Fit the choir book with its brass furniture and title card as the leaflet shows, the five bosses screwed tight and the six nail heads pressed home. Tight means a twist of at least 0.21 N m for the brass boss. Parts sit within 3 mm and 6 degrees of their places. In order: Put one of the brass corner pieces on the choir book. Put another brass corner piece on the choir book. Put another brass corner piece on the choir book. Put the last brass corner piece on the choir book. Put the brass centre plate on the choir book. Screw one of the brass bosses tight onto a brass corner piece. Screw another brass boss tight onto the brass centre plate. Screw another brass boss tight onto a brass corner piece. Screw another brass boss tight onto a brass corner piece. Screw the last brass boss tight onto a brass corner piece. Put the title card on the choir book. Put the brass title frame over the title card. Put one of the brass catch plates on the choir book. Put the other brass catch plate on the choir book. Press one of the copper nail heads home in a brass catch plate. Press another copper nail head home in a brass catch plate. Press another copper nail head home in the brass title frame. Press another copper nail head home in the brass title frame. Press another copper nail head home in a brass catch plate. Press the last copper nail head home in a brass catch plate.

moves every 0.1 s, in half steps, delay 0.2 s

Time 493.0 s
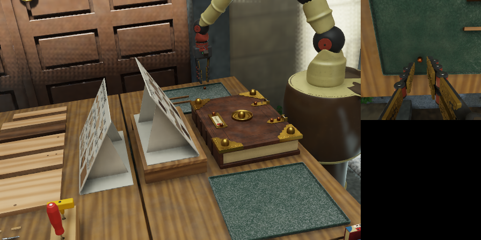C528 R516702746500600500402500478026e584563704

hold
hold
R506510501
R506526501
R507534499
R504530499
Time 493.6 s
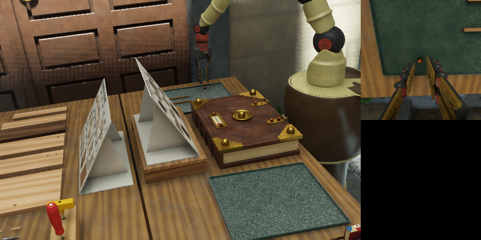C528 R517705745500600500402500478026e583565704

R504522499
R503514500
hold
R503500497
hold
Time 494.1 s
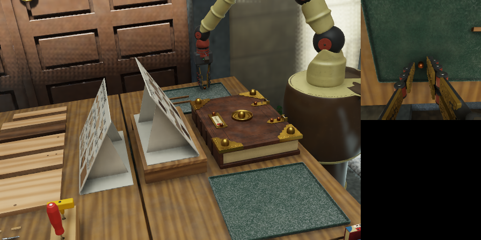C528 R517711746500600501402500478026e581568706

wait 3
R504496499500500500474
hold
hold
R503498500
hold
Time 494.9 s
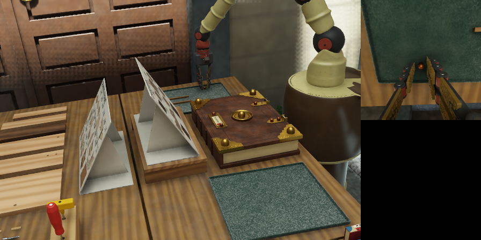C528 R517711745500600501402500478025e581568706

hold
hold
hold
hold
hold
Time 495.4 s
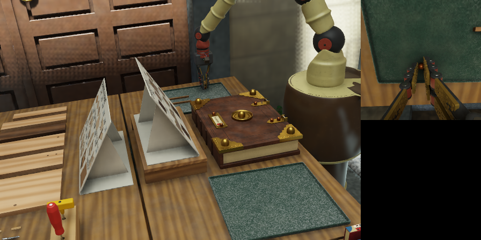C528 R517711746500600501402500478011e581568706

hold
hold
R503470500
R504442499
R503410497
R505400496
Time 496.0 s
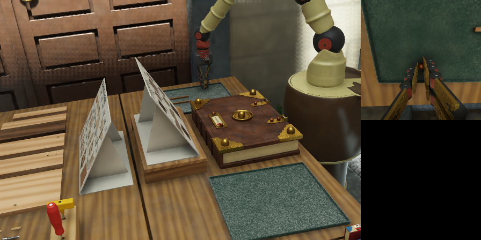C528 R517708746500600501402500478011e583565705

R500392497
R502398493
R514412470
R531436444
R547466421
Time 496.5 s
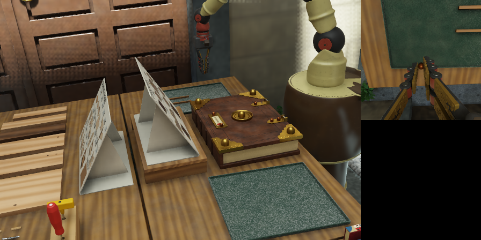C528 R517684744499600501402499478011e592552698

R553490410
R555502406
R554502407
R554498407
R554496407
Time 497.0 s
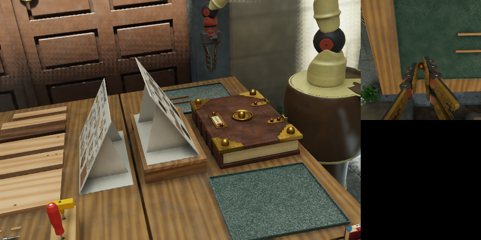C528 R529679724499600501402500478011e604543685

R555496409
R556500411
R556502411
R558502409
R559500411
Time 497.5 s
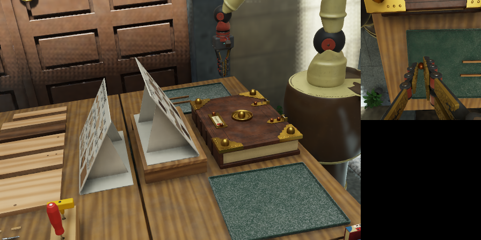C528 R544679698499600501402500478011e616538674

R560496412
R560496412
R559498411
R559498411
R556498411
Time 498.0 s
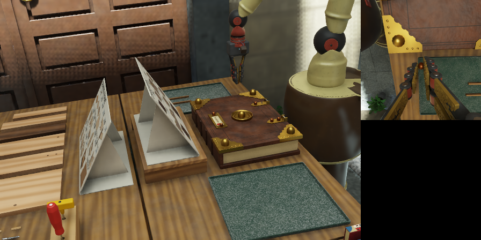C528 R557679678499600502402500478011e630534666

R558496409
R559498411
R555506419
R547516431
R527530457
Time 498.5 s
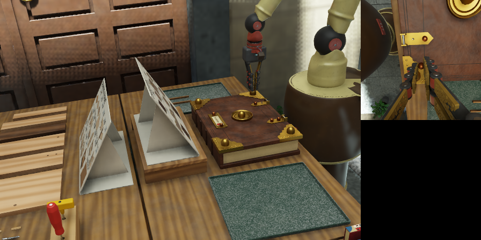C528 R571680655499600502402499478011e641533662

R510538481
R503530497
hold
hold
hold
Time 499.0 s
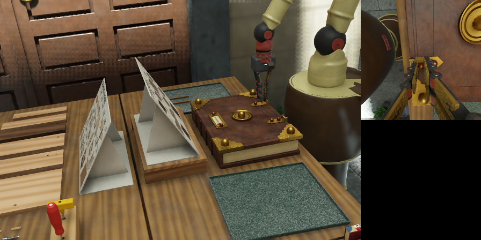C528 R576687647500600501402500478011e637534661

hold
hold
hold
R498498504
hold
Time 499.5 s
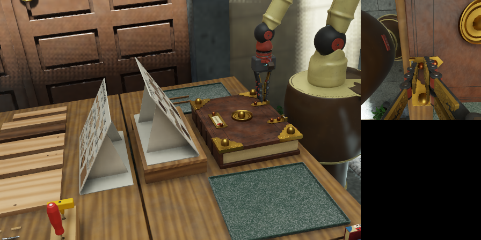C528 R576687647500600501402500478011e637534661

R500498503
hold
hold
R501500502
R501504502
hold
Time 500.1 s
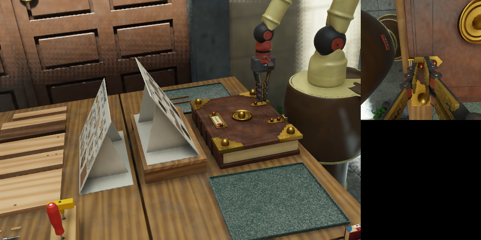C528 R576687648500600501402500478011e637534661

hold
hold
hold
hold
hold
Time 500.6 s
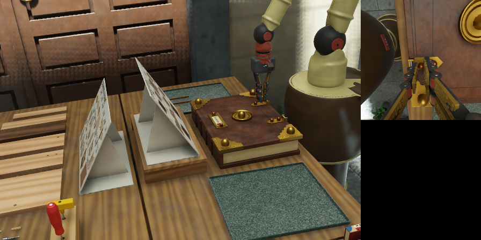C528 R576688648500600501402500478011e636535661

hold
R503496500
hold
hold
R503498503
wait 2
R498498501
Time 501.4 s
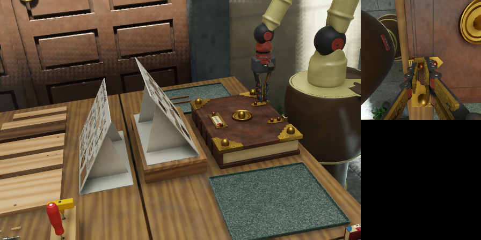C528 R576688648500600501402500478011e636534661

R498500501
R498502501
R501504502
R501504502
hold
hold
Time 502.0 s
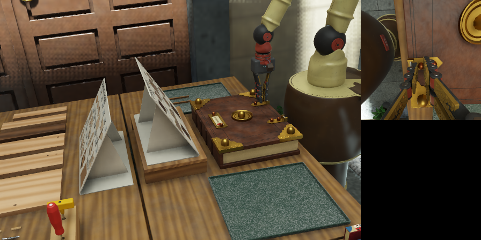C528 R576689647500600501402500478011e635535660

R500498503
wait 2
R501498502
R501500502
R501502502
R501504502
R501504502
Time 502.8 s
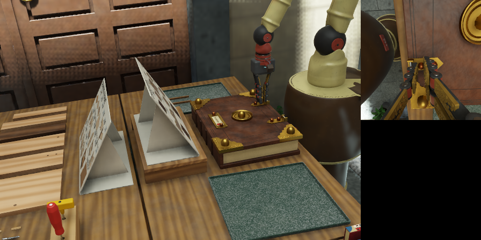C528 R576690647500600501402500478011e634535660

R501506502
R501508502
R501510502
R501510502
R501512502
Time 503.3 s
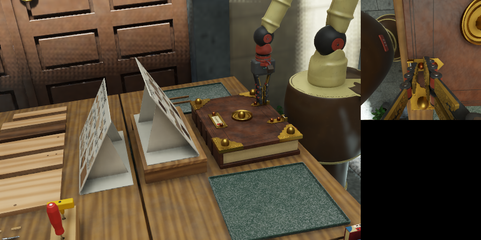C528 R576690647500600501402500478011e633535660

hold
hold
R500508503
R500504503
R501500502
R501496502
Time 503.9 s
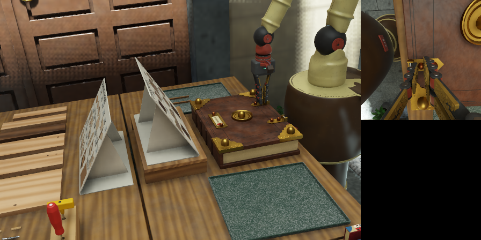C528 R576690647500600501402500478011e633535660

hold
hold
hold
R500494503
hold
hold
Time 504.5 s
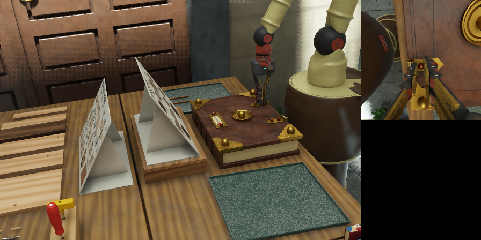C528 R576690647500600501402500478011e634535660

R500494503500500500514
R500494503500500500505
hold
hold
hold
hold
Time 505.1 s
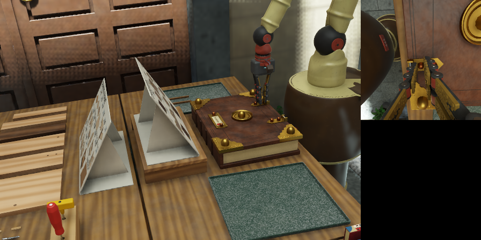C528 R575690647500600501402500478018e634535660

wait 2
R503496500
R500490500
R500484500
R501476502
R504468502
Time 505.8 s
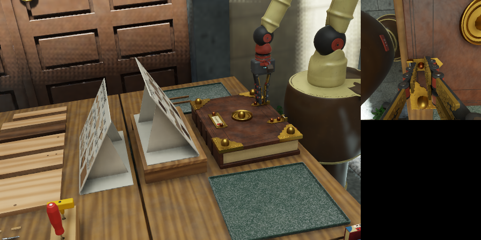C528 R575689647500600501402500478016e635535660

R501458502500500500519
R499452498
R495448494500500500540
R492454491500500500540
R491462489499500498540
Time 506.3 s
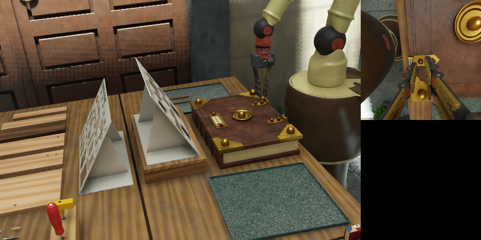C528 R575678646499600501402500478017e644532662

R495478494499500498537
hold
R501498502
hold
hold
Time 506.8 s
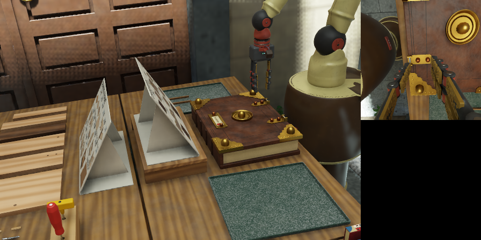C528 R574674645500600500402500478053e646531663

hold
hold
R502474496500500500509
R500446487500500500525
R497420471
R499412457500500500540
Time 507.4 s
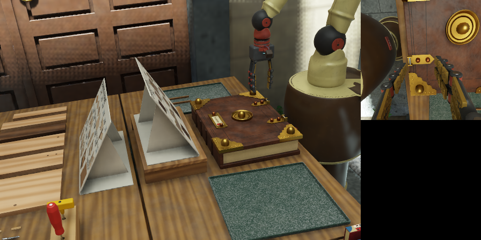C528 R574671644500600500402500478060e649531664

R498416440
R497422430499500498540
R499430423499500498539
R501432419499500498540
R503434418499500498538
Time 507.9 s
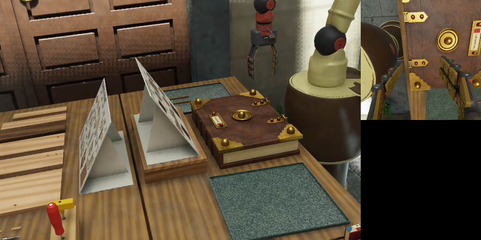C528 R573649628499600501402500478094e655529667

R503438421
R501448435
R501462453
R500478474
hold
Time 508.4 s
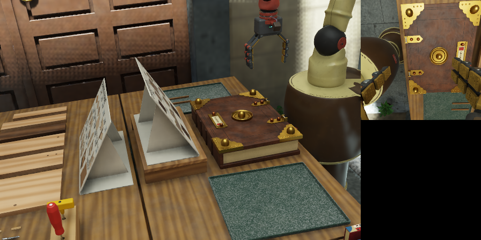C528 R573636611500600501402500478132e652528666

hold
hold
hold
hold
hold
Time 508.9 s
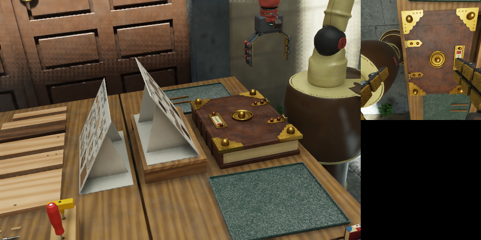C528 R573635608500600501402500478132e652528666

hold
hold
hold
hold
hold
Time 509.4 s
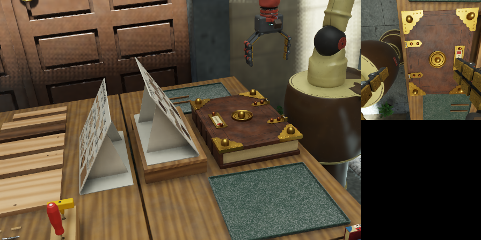C528 R573635608500600501402500478132e652528666

hold
hold
